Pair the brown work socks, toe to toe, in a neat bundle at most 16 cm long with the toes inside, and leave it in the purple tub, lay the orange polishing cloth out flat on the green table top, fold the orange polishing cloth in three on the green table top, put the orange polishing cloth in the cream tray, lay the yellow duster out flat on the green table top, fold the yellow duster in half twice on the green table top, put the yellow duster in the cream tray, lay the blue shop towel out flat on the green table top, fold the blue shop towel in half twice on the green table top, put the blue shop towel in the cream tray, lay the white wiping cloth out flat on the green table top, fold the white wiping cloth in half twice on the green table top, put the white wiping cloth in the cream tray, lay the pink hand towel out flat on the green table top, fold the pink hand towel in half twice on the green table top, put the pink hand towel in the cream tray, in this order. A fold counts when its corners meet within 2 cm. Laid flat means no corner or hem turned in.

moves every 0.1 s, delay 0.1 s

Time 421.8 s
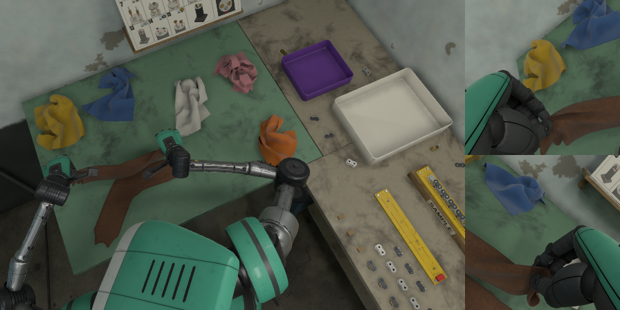C567 R446782376488597523456474586000t519544623i524557626m505548623r490543556l478542551e547754339 L382758342496600508545509411000t516455621i516441625m503453620r490457556l478458551e359752250

R502482506506500503500e505493501 L493508501
R502476508507500504500 L491510502
R502477507507500504500 L491510502
R502477507508500504500 L490510502
R502479507507500504500 L491510502
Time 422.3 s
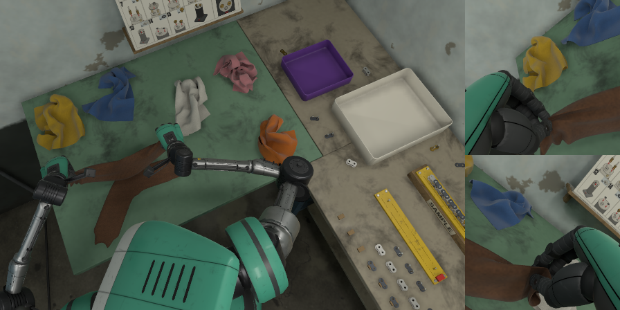C567 R446772380483592534458462582000t519545623i524557626m505548623r490543556l478542551e550751339 L378763343496600508545509411000t516455621i516441625m503453620r490457556l478458551e358752247

R502486504505500502500 L494506501
hold
L500500500
hold
hold
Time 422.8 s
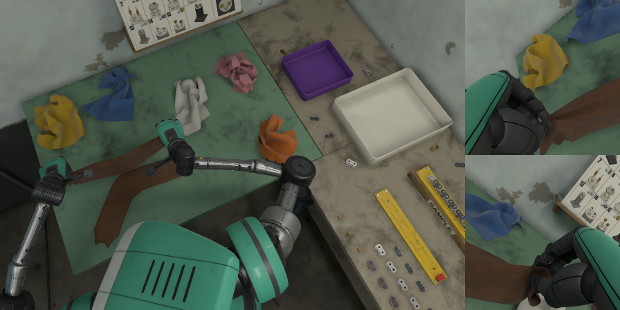C567 R447768381481590538458457580000t519545623i524557626m505548623r490543556l478542551e551750339 L376765344496600508545509411000t516455621i516441625m503453620r490457556l478458551e358753246

hold
hold
hold
hold
hold
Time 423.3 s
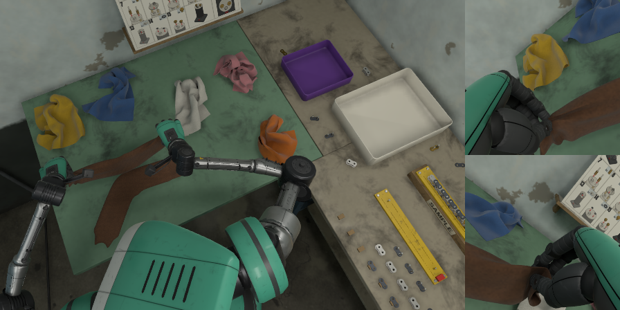C567 R447769381481591538458457580000t519545623i524557626m505548623r490543556l478542551e551750339 L376765344496600508545509411000t516455621i516441625m503453620r490457556l478458551e358753246

hold
R500501500 L500500500
Re500495499 L500501500e501496497
R500501500e501492497 Le502493495
Re501488495 Le503489493
Re501488493 Le504488492
Re501486493 Le505485492
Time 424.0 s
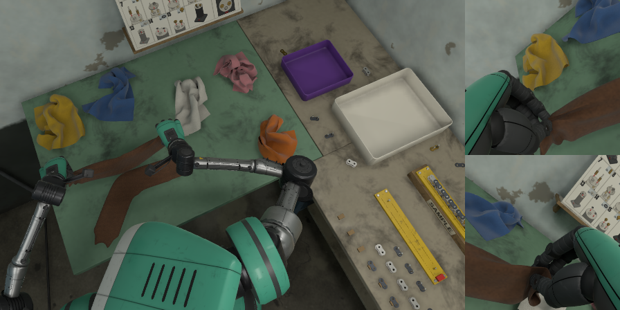C567 R447769382481590538459457580000t519545623i524557626m505548623r490543556l478542551e551746337 L376765344496600508545509411000t516455621i516441625m503453620r490457556l478458551e359749244

Re501484492 Le505484491
Re500484492 Le505483491
Re500484492 Le505483492
Re500485493 Le505484493
R500500500e500486494 L500500500e504486494
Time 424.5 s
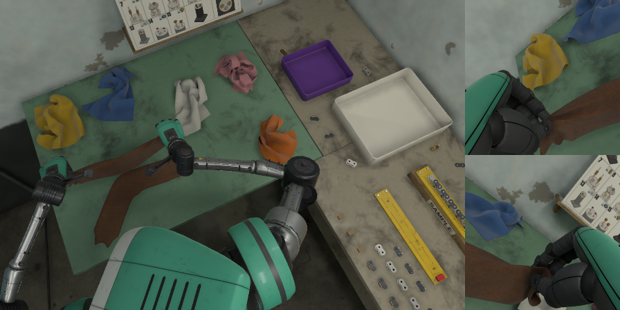C567 R447769381481591538459457580000t519545623i524557626m505548623r490543556l478542551e551738333 L376765344496600508545509411000t516455621i516441625m503453620r490457556l478458551e362741240

R500499500e499488495 Le504488495
Re499491496 L500499500e503491496
hold
hold
hold
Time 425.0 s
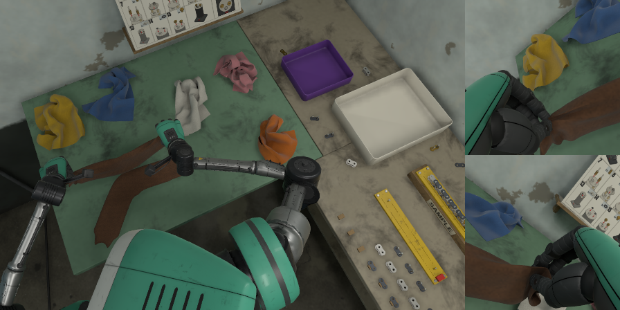C567 R447769381481591538458458580000t519545623i524557626m505548623r490543556l478542551e551735332 L376765344496600508545509411000t516455621i516441625m503453620r490457556l478458551e363737238

hold
hold
hold
hold
hold
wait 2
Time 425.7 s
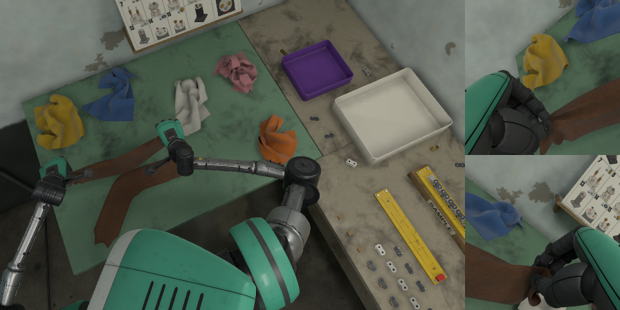C567 R447769382481591538458458580000t519545623i524557626m505548623r490543556l478542551e551735332 L376765344496600508545509411000t516455621i516441625m503453620r490457556l478458551e363737238

R502506494501500501500 L504503493499499500500
R505513488503500502500 L507506486499498499500
R506517484504500502500 L510509481499497499500
R506516484504501502500 L509509481499497499500
R505515486503501502500 L510510481498498499500
R504515487503500502500 L510510481498498499500
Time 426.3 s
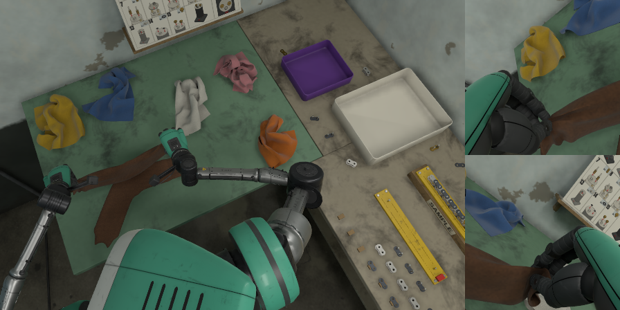C567 R449775376479588543460452578000t519545623i524557626m505548623r490543556l478542551e555739328 L380768337497600506548507413000t516455621i516441625m503453620r490457556l478458551e363738233

R504515488503500502500 L511511480498497500500
R503514488503501502500 L512511479499497500500
R503514488503502502500 L513512478500497500500
R502513488502502502500e500506494 L513513477500497500500
R502513489502502503500 L514514477500497500500
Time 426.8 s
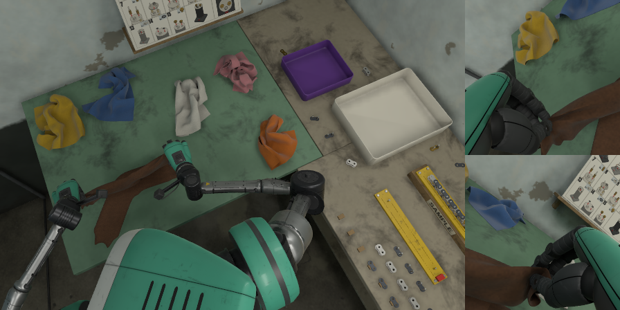C567 R450782370476585547463447577000t519545623i524557626m505548623r490543556l478542551e556743324 L386774326497600505552506415000t516455621i516441625m503453620r490457556l478458551e363739225

R501512490502502503500 L513514478500497500500
R501512490503502502500 L513515479500497499500
R501510491503501502500 L512515481499497499500e500500489
R501510492 L511515481500496500500
R501510493500501501500 L510514482500496501500
